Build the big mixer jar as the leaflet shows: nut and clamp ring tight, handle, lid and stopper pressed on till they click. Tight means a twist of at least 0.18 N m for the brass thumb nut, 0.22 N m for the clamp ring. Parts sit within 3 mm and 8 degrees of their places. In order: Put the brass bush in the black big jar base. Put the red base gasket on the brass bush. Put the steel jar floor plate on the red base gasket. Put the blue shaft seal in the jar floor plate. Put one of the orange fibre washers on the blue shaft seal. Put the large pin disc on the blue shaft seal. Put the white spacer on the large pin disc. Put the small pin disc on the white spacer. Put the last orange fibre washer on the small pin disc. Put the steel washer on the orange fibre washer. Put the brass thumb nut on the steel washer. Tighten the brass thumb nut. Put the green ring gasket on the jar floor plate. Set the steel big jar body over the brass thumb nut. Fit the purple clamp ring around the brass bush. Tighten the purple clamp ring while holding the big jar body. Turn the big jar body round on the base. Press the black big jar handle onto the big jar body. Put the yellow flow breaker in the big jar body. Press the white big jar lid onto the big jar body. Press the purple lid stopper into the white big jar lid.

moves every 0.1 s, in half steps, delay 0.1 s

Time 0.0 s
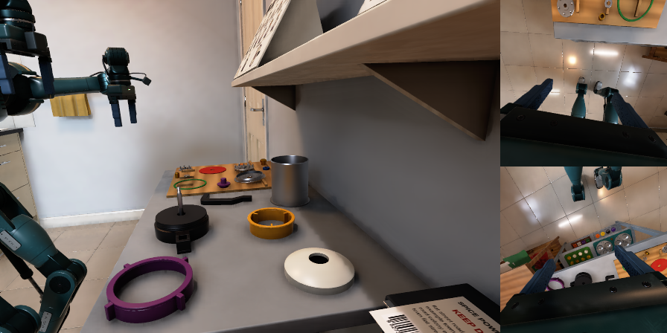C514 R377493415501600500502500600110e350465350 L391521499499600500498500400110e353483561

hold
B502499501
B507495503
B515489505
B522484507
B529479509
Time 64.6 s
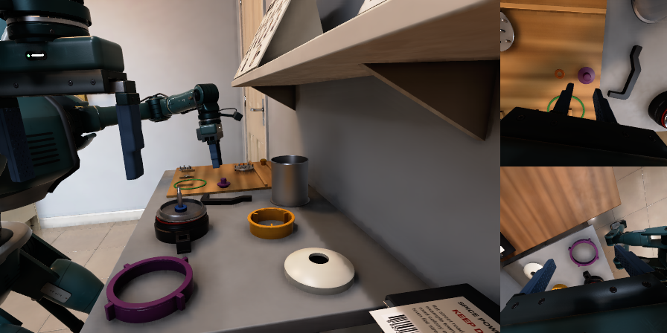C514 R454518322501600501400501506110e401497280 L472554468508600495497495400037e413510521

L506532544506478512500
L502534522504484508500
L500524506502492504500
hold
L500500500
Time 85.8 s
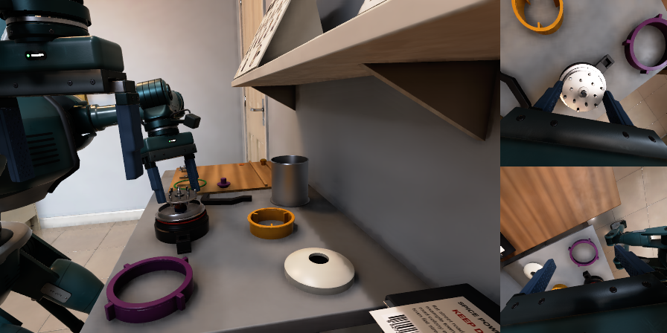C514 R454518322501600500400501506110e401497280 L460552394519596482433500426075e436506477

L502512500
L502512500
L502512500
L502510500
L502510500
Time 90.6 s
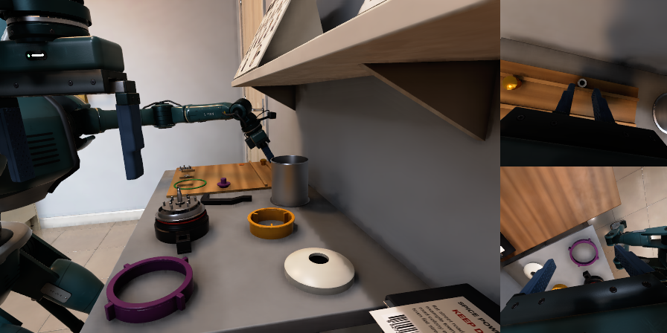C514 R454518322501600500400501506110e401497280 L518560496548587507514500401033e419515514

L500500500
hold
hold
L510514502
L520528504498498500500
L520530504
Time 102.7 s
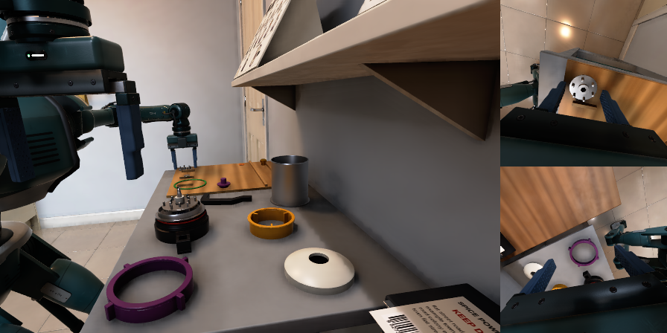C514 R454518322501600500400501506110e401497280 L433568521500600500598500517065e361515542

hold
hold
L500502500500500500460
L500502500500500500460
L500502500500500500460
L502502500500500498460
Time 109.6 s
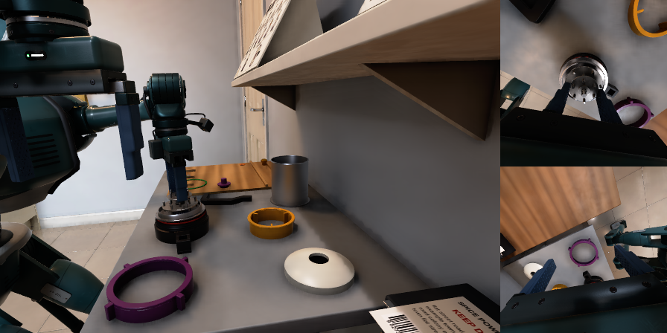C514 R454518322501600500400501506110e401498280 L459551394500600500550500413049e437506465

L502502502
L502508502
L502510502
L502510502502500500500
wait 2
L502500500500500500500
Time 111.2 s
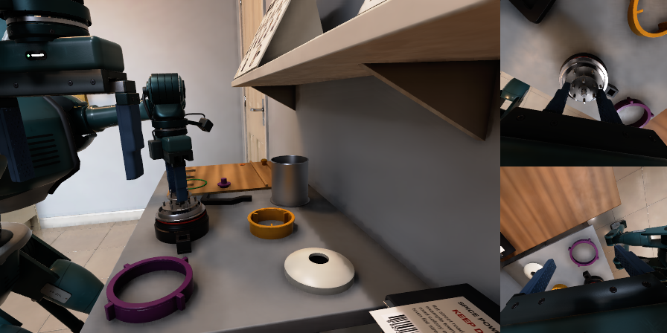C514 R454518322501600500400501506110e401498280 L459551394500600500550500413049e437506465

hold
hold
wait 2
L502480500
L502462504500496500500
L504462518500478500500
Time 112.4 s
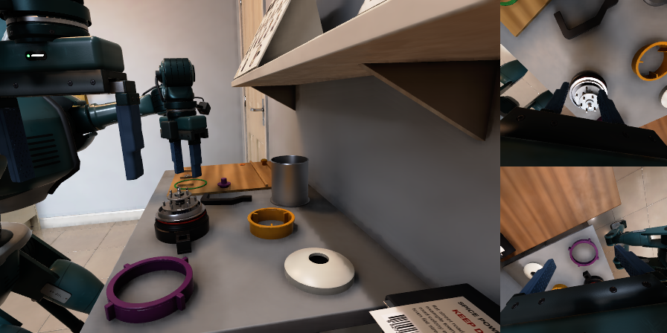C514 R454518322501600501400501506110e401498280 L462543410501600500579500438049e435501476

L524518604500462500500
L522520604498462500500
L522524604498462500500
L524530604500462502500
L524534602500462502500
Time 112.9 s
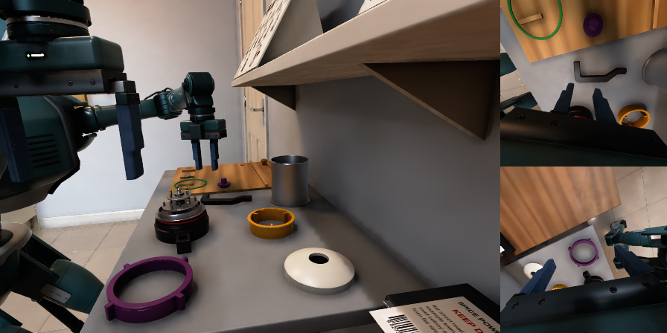C514 R454518322501600501400501506110e401498280 L469549439501600499596499472036e429506499

L522538600500460500500
L522540598500458500500
L522538598500458500500
L522536600500458500500
L520534602500456500500
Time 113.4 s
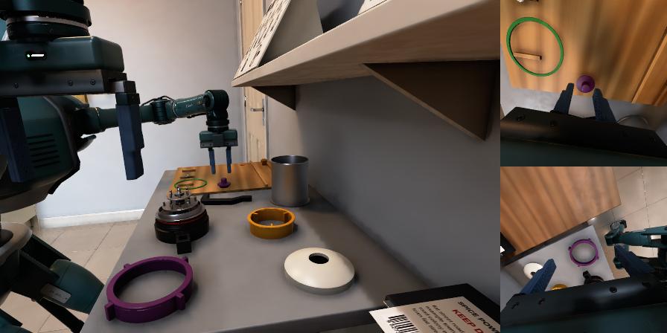C514 R454518322501600501400501506110e401498280 L475559467501600499599499511036e419512515

L520526604502456500500
L522516606502458500500
L522506606500460500500
L522496606500460500500
L522488606500460502500
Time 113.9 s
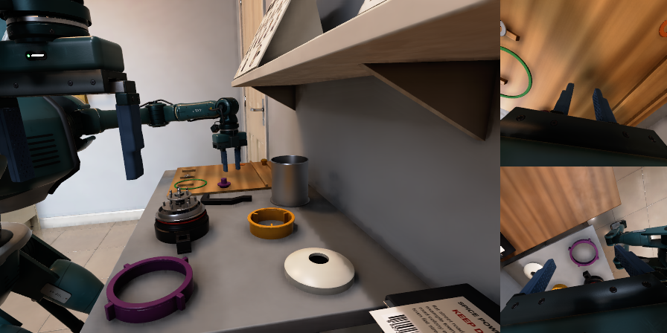C514 R454518322501600501400501506110e401498280 L481564496500600499587500550036e411515523

L520484606500460502500
L520482602502460500500
L520482596502460500500
L516488582502460500500
L514496566502460500500
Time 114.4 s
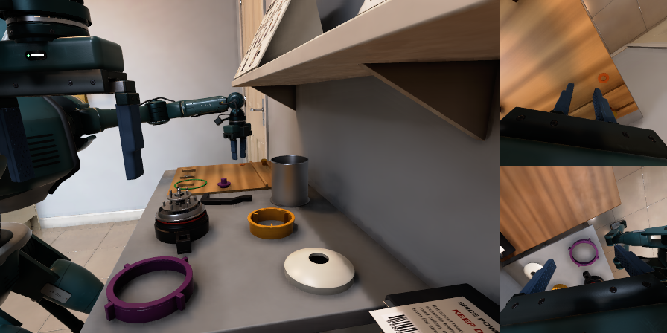C514 R454518322501600500400501506110e401498280 L486560524499600499561501580036e411512523

L510512544502462500500
L506524524500468500500
L504518510500482500500
L502504502502494500500
hold
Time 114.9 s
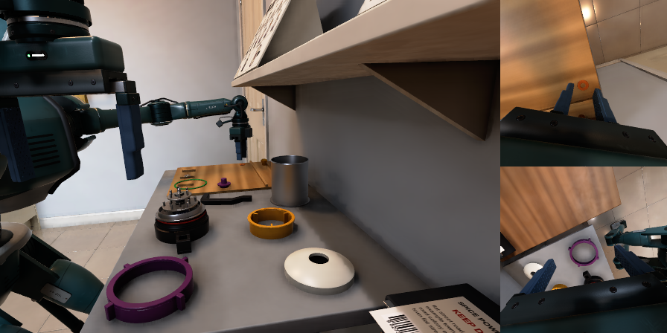C514 R454518322501600500400501506110e401498280 L488563533499600499537501593036e415513520

hold
hold
L502518498
L504534496498500500500
L502536498
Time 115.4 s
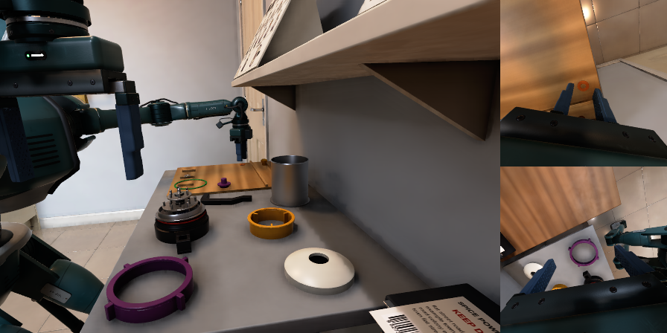C514 R454518322501600500400501506110e401498280 L488565533499600500537500593036e415514520

L500526498
L500512500
L500506500500500500480
hold
hold
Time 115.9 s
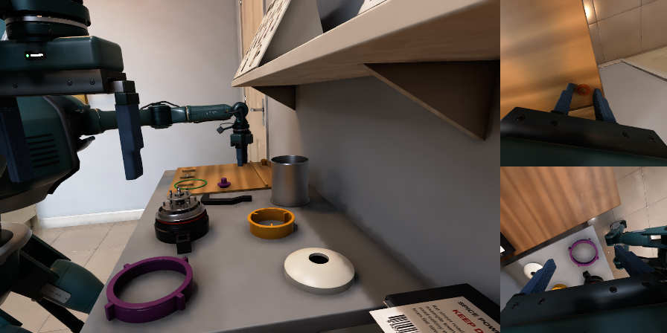C514 R454518322501600501400501506110e401498280 L488569533500600500536501593036e415516519

hold
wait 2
L500506498500500500494
L500506498
hold
hold
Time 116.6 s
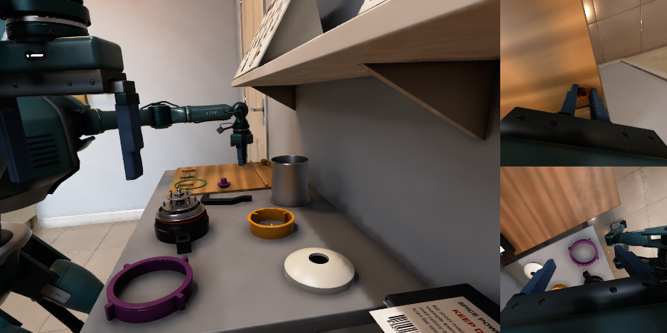C514 R454518322501600501400501506110e401498280 L488569533500600500536500593022e415516520

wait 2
L498484496498504500500
L498464490498510500500
L494460472500518500500
L488474448502524500500
L484488426500526500500e478488518
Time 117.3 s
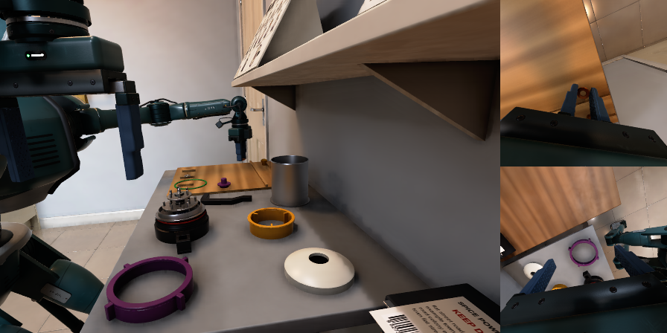C514 R454518322501600500400501506110e401498280 L487563528500600500546501589022e414514521

L480494406498528500500e486494514
L476496394500526500500e492498508
L476500392500524500500e498502502
L476498390498524500500
L476496388498524502500
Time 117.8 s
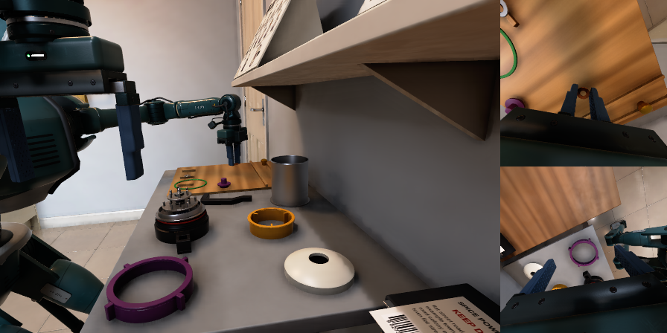C514 R454518322501600500400501506110e401498280 L481561501500600500567500575022e410513524

L476492390500524502500
L478486390500526500500
L478478392498526500500
L478474392498526502500
L478470394500528500500
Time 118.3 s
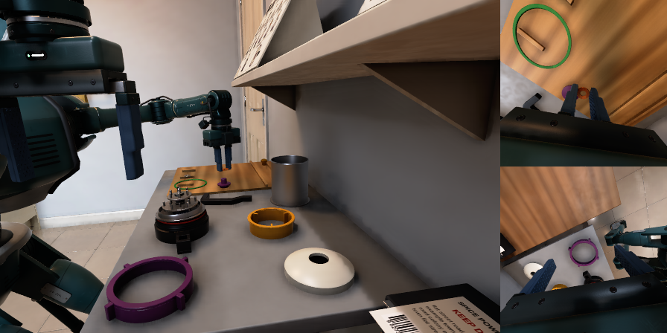C514 R454518322501600500400501506110e401497280 L475557470500600500583500556022e416512518

L478468394500528500500
L478466394498526500500
L478468394498524502500
L478468396500524500500e534472434
L478468394500524500500
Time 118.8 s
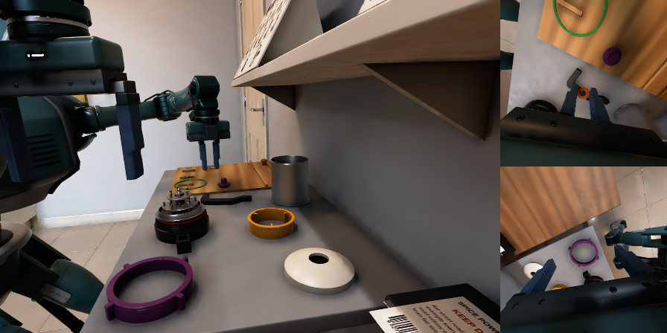C514 R454518322501600500400501506110e401497280 L469548440499600500594501533022e427507504

L478470394500522500500
L478472394498522500500
L478476394498522500500
L478482398500524500500
L482488410500526500500
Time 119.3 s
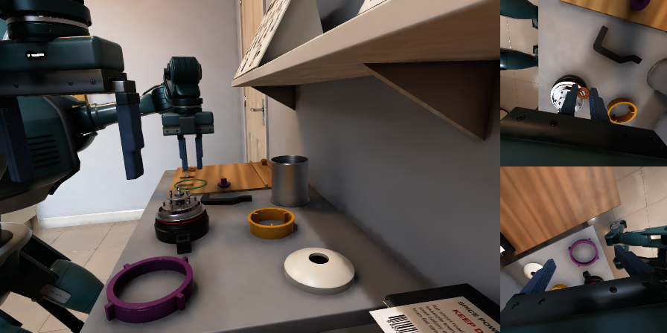C514 R454518322501600500400501506110e402498280 L463541411499600500599501512022e434501481

L484496424500524500500
L488512448498524498500
L494522468498522498500
L498516486500512500500
L500506496500504500500
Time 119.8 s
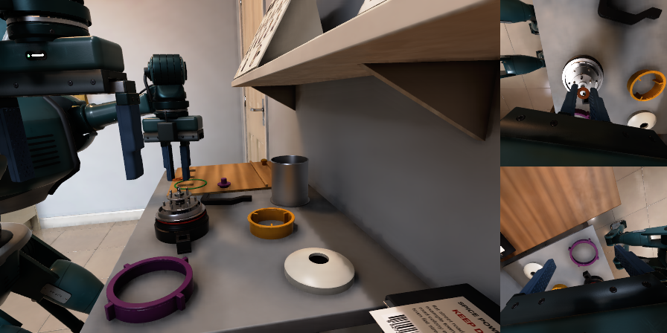C514 R454518322501600500400501506110e402498280 L459543395499600500599501490022e436500466

hold
hold
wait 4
L500504502
L500506502
L500510500
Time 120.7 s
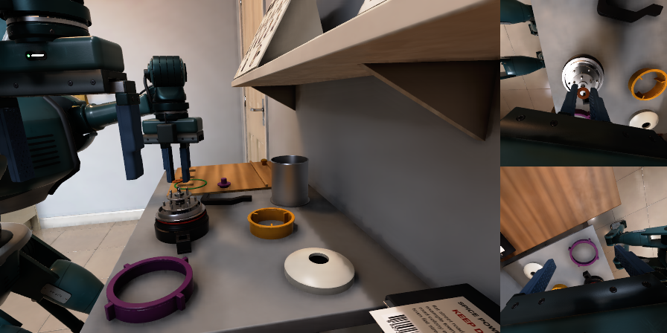C514 R454518322501600500400501506110e401498280 L459543395500600500599500489022e436501465

L500512500
L500512500
L500510500500498500500
L500510500
L500510500
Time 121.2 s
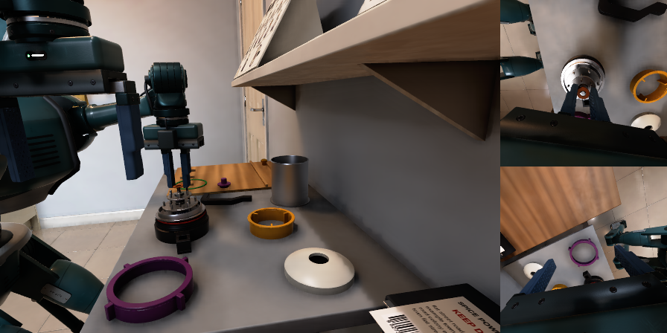C514 R454518322501600500400501506110e401498280 L459546395500600500599500489022e436502466

L500508500
hold
hold
L500502500502500502514
L500502500502500502509
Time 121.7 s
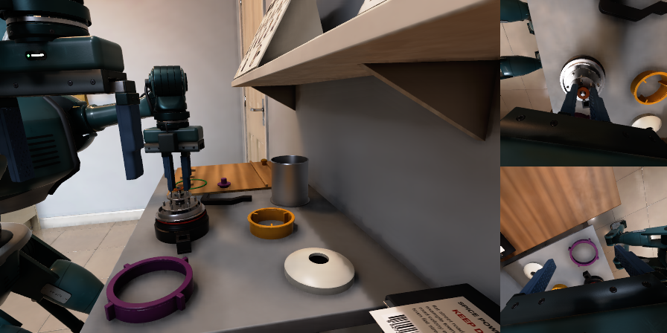C514 R454518322501600500400501506110e401498280 L459547395500600500599500490022e437503466

L500502500500500500500
hold
hold
hold
L500484506500490500500
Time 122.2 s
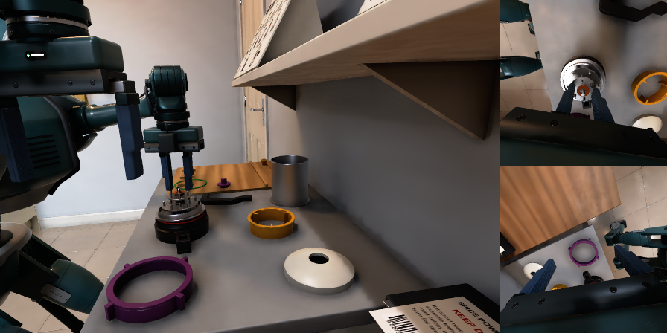C514 R454518322501600500400501506110e401498280 L459547395499600500599501490031e437503466

L498468514500478500500
L494474532498466498500
L490490552498460498504
L486506574498456500500
L482516588498454500500
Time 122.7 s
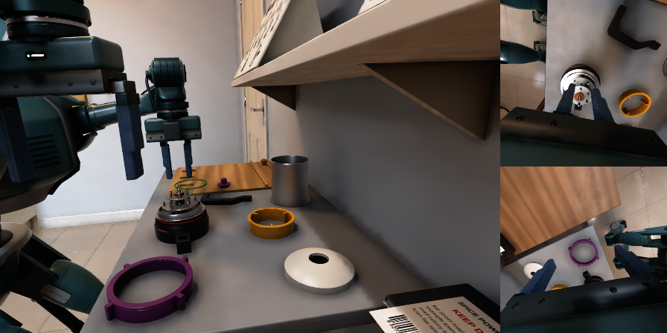C514 R454518322501600501400501506110e401498280 L458543405501600499598499518031e436501473

L480522598500456498500
L480524600500456498500
L480524602498454500500
L480522604498454500500
L480518604500452500500
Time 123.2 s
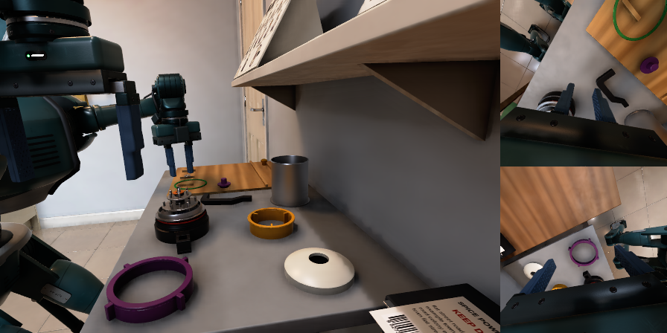C514 R454518322501600501400501506110e401498280 L452549432503600498581499559035e428504501

L480516604500450500500
L480512606500452500500
L478508606500452498500
L478506604498452498500
L478504604498454500500e410502562
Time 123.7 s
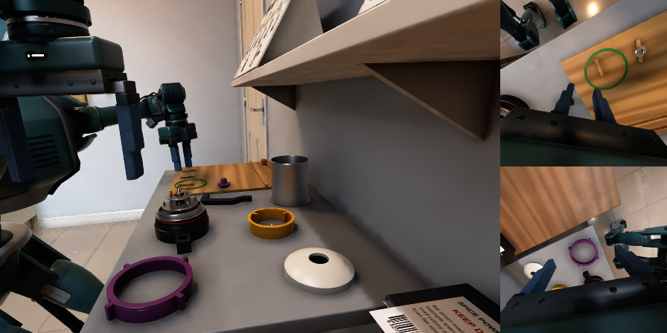C514 R454518322501600501400501506110e401498280 L446552461506600499545498589035e409508525

L480504602500456500500
L480506596500456498500
L484512582500456498500
L488518566500458500500
L494528542500464500500
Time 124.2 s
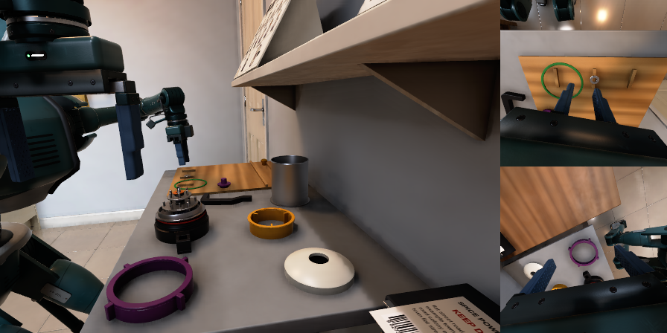C514 R454518322501600501400501506110e401498280 L441555487507600500504500600035e385511538

L500532520500472500500
L502520506500484500500
L500508502
hold
hold
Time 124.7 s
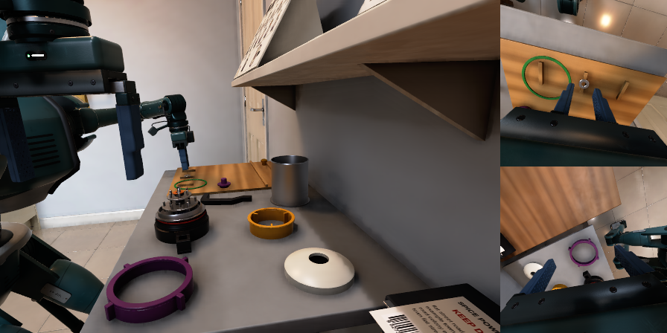C514 R454518322501600501400501506110e401498280 L440560491507600501486500599035e380513540

hold
L504516502500500498493
L506532502
L504534502
L502526500
L500514500
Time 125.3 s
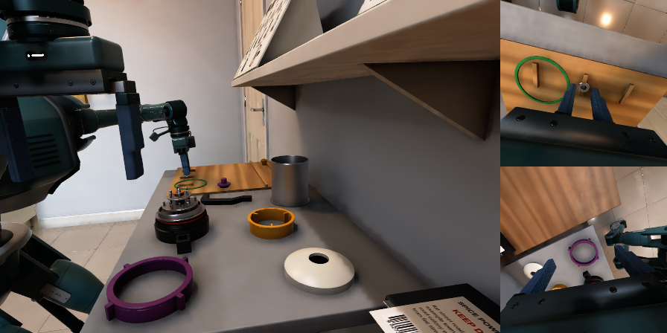C514 R454518322501600500400501506110e401498280 L441565491508600501486500599028e380514540

hold
hold
L500500500500502500486
hold
hold
hold
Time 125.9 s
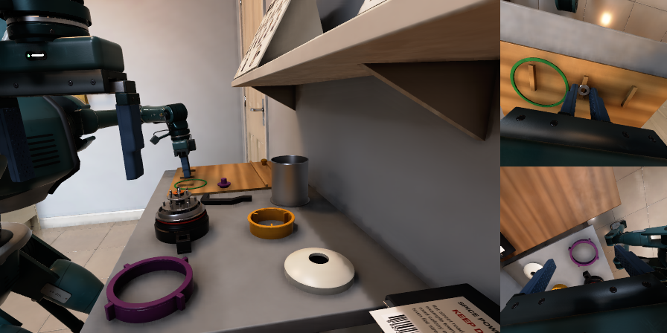C514 R454518322501600500400501506110e401498280 L441567491508600501487500599023e380515540

hold
L500500500500500500493
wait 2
L500478498500500500504
L502456494500502500500
L504456476500508500500
L508468454500512500500
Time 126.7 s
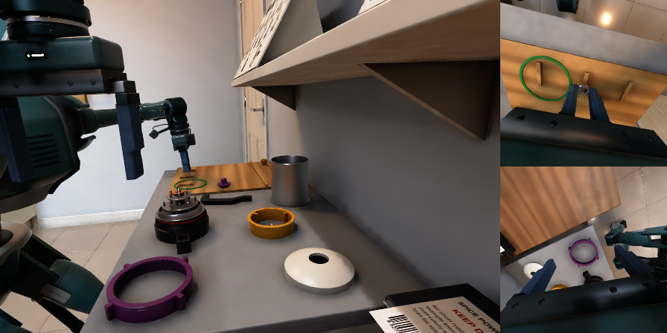C514 R454518322501600500400501506110e401498280 L441561490508600501488500599021e380514540

L514478428500514500500e562480476
L518482408500514500500e580482466
L520484396500512500500e590484454
L520488392498512500500
L520488392498514500500
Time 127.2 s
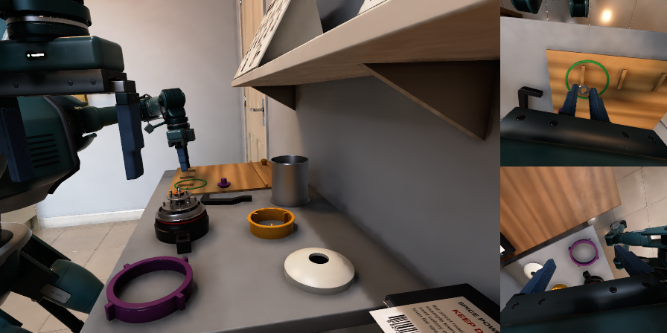C514 R454518322501600500400501506110e401497280 L446555467508600500501500600021e399509532

L520484392500514500500
L520482394500514500500
L520478394498514500500
L518476394498514500500
L518472396500514498500
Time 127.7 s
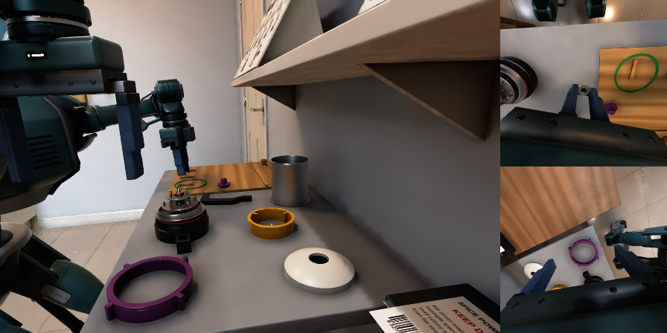C514 R454518322501600500400501506110e402498280 L452550437507600499514500599021e422505511

L520468396500512498500
L520468398498512500500
L518470400498512500500
L518472404498512498500
L516480416500512498500
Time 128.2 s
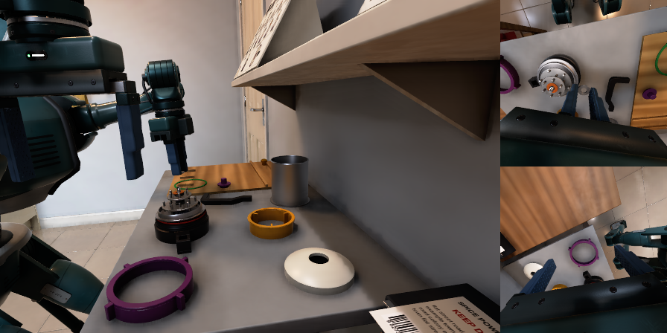C514 R454518322501600500400501506110e402498280 L457542409507600498526500597021e433500484

L514490432500512498500
L510508454498512498500
L506520474498510500500
L504516488500506500500
hold
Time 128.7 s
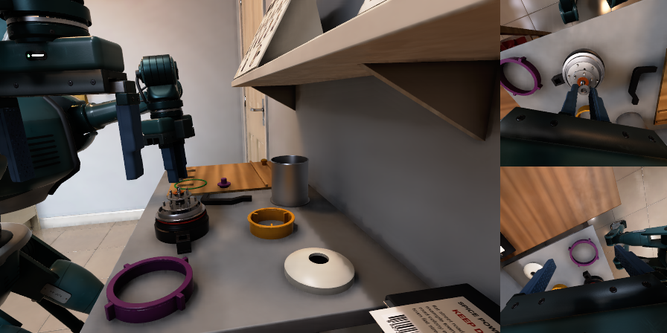C514 R454518322501600500400501506110e402498280 L460543395507600497536500593021e436499468

hold
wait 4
L498502500
L498504498
L498508498
L498510500
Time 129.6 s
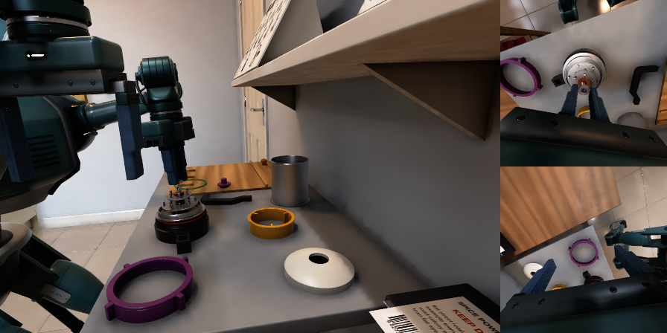C514 R454518322501600500400501506110e402498280 L459543394508600497536499593021e436499467

L498510500
L500512500
L500512500
L500512500
L500508500
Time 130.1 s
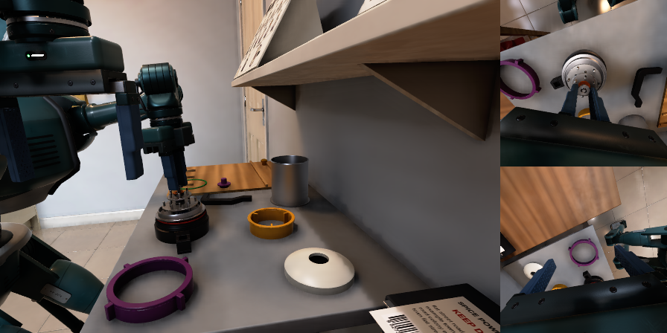C514 R454518322501600500400501506110e402498280 L459546394508600498536499593021e436501468

L500504500
hold
hold
L500500500500500502514
L500500500500500502508
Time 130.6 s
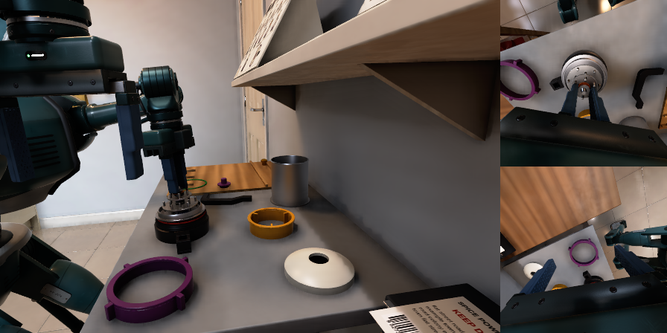C514 R454518322501600500400501506110e402498280 L459547394508600497536500593021e436501468

hold
hold
hold
hold
hold
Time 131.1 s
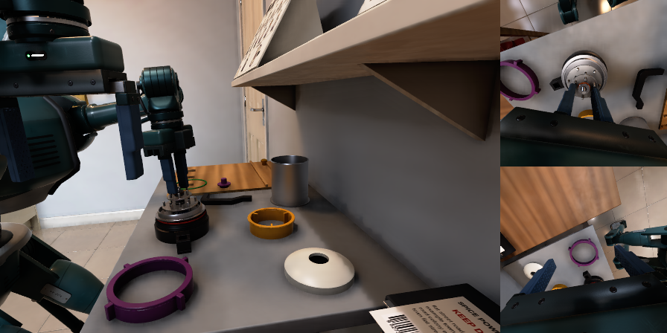C514 R454518322501600500400501506110e402498280 L459547394507600497536500593029e436501468

hold
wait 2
L504482506498498498500
L506464516498494496500
L514466538500492496500
L522482562500490496510
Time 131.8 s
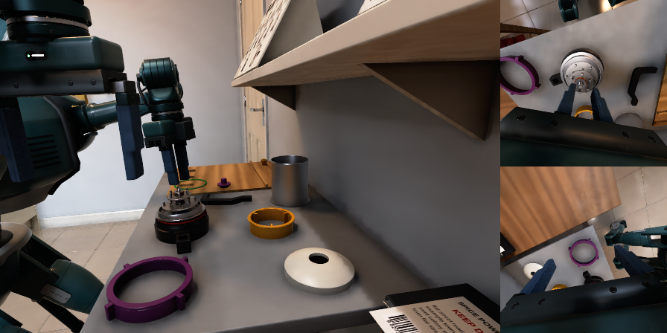C514 R454518322501600501400501506110e402498280 L460542397509600497534500594029e436499469

L530494584498490494500
L534502598496490494500
L536510604498490494500
L538516606498490494500
L538522604498492496500
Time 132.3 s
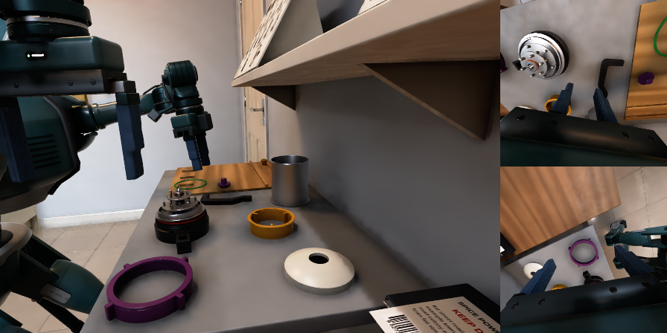C514 R454518322501600501400501506110e401498280 L469542422515599496524501597039e432500490

L538528604498492494500
L536532602498492494500
L536536602498492492500
L536538600498490492500
L536538600498490492500e460518552
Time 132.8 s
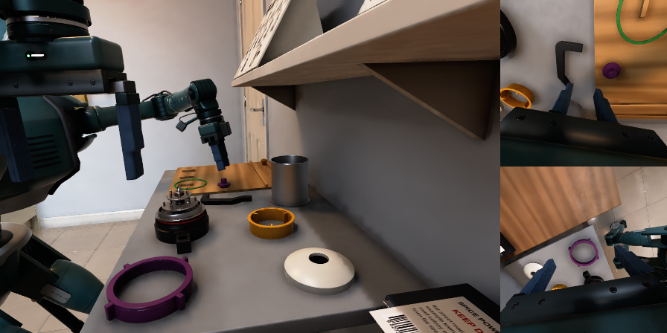C514 R454518322501600501400501506110e401498280 L479551451521598494516502599039e422507510

L538538600498490492500
L538534602498490492500
L536530602500490492500
L538520604500490492500
L536510606500490494500
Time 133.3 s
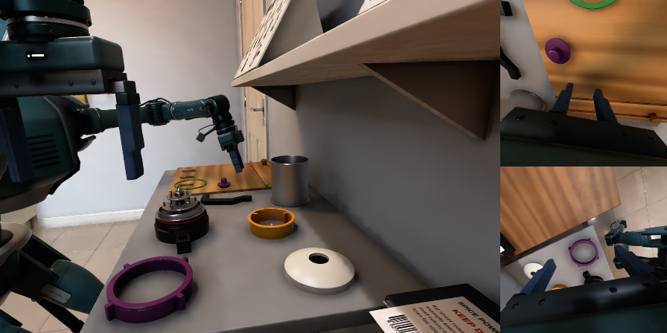C514 R454518322501600501400501506110e401498280 L489561479529596495507503600039e412513522

L536500608502490496500
L536490608502490498500
L534482606502490498500
L534478602502488498500
L534478596504488498500
